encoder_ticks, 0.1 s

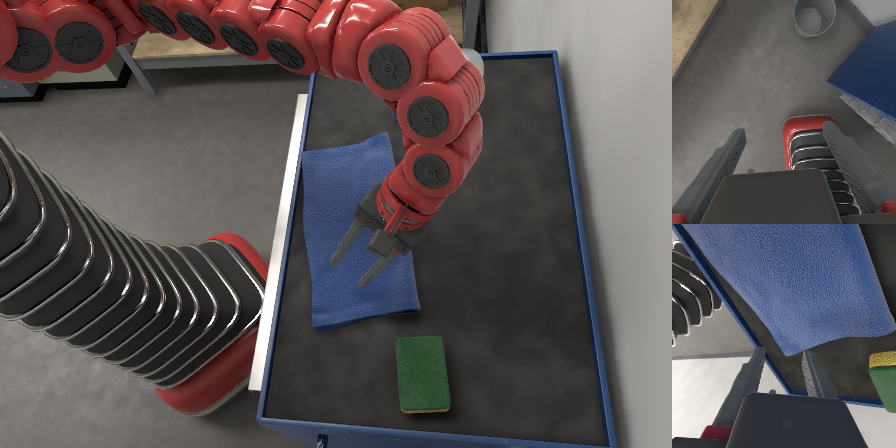R joints 6 33 32 -2 -33 -36 -89, 292 -559 88, -50 20 -84, 20 -92 -34, 38. L joints 50 36 -31 4 19 -38 20, 655 169 211, 0 0 -100, 0 -100 0, 80. Torso joints 789. Camera 174 -816 719, 20 45 -87, 76 -63 -15
2115,2425,2409,2025,1673,1636,1035,38,2614,2463,1693,2096,2264,1612,2271,80,789

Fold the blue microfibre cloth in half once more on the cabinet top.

2130,2414,2417,2042,1729,1634,1169,38,2613,2464,1694,2096,2266,1612,2270,80,789
